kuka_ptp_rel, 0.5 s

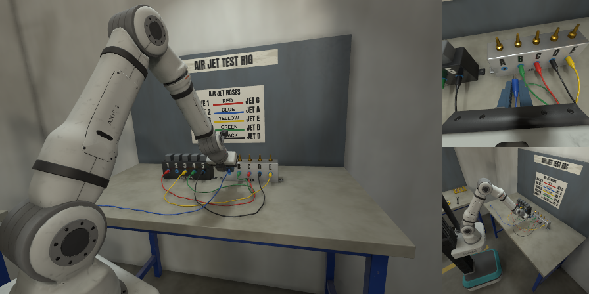R joints -2 28 117 -24 -16 17, 689 47 87, 75 14 -65, 19 -98 1, 13. Torso joints 430. Base. Camera -58 -398 370, 82 53 -21, 53 -85 -6

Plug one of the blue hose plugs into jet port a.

PTP_REL {A1 -1.11, A2 5.46, A3 -4.64, A4 -8.93, A5 -0.94, A6 5.91}
GRIP(0.0)
